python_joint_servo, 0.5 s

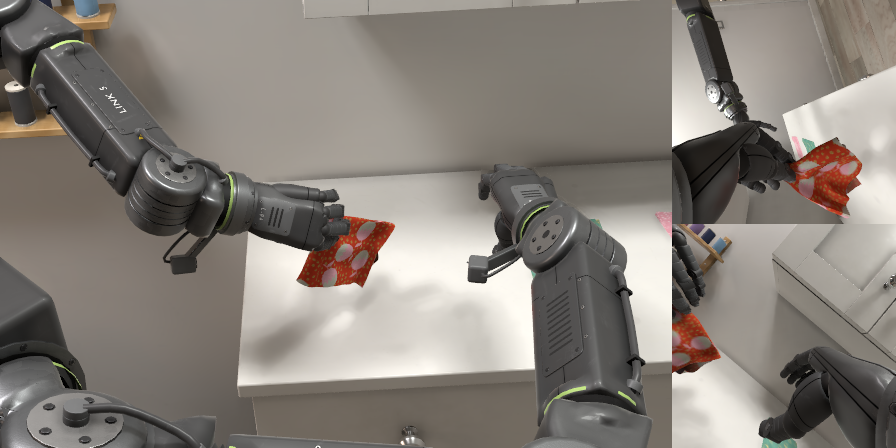R joints 73 51 -75 88 119 -25 -40, 635 -139 1009, 33 47 -82, 54 62 57, 55, tips 12 5 105, 18 73 105, 3 73 105, -10 73 102, -23 74 92. L joints 108 28 -118 127 16 -57 35, 515 -2 1002, 83 16 -53, -19 98 0, 0, tips 12 -36 105, 21 -44 106, 3 -45 106, -10 -38 103, -23 -39 92. Torso joints 695. Camera -63 -586 1606, 57 57 -59, 68 -73 -4
right.servo_j([1.269, 0.897, -1.306, 1.534, 2.083, -0.439, -0.696])
right.gripper.move(0.055)
right.move_thumb(0.012, 0.005, 0.105)
right.move_index(0.018, 0.073, 0.105)
right.move_middle(0.003, 0.073, 0.105)
right.move_ring(-0.010, 0.073, 0.102)
right.move_little(-0.023, 0.074, 0.092)
left.servo_j([1.883, 0.495, -2.063, 2.209, 0.285, -0.989, 0.609])
left.gripper.move(0.000)
left.move_thumb(0.012, -0.036, 0.105)
left.move_index(0.021, -0.044, 0.106)
left.move_middle(0.003, -0.045, 0.106)
left.move_ring(-0.010, -0.038, 0.103)
left.move_little(-0.023, -0.039, 0.092)
torso.move(0.695)

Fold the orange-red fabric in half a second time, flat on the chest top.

right.servo_j([1.311, 0.870, -1.332, 1.501, 2.124, -0.509, -0.658])
right.gripper.move(0.054)
right.move_index(0.018, 0.072, 0.105)
right.move_little(-0.023, 0.075, 0.092)
left.move_thumb(0.015, -0.057, 0.097)
left.move_index(0.017, -0.033, 0.102)
left.move_middle(0.004, -0.037, 0.103)
left.move_ring(-0.010, -0.039, 0.102)
